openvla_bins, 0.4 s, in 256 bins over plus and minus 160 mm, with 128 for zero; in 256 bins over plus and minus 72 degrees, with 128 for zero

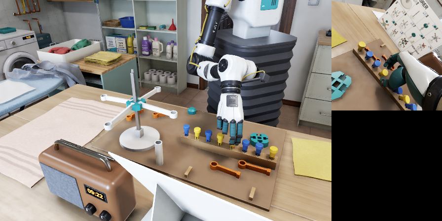R 217 83 794, 4 87 49, -15 49 -86, 37, tips 15 21 124, 24 73 125, 7 73 125, -10 40 66, -21 39 59. Base. Camera 553, -4 -87 -49

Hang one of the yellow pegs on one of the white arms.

128 130 129 128 128 128 95 128 130 128 128 126 128 128 126 128 128 128 128 128 128 128 128 128 128
